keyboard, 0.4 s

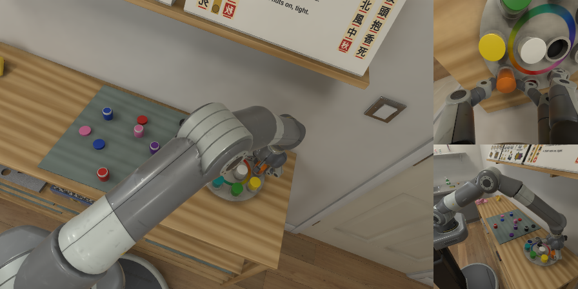R 341 858 492, 8 99 13, -74 -3 68, 34, tips 0 -29 175, 30 101 174, 0 28 178, -30 99 175. Base. Camera 926, 16 82 54, 98 -19 0

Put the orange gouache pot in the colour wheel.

> f5 x15
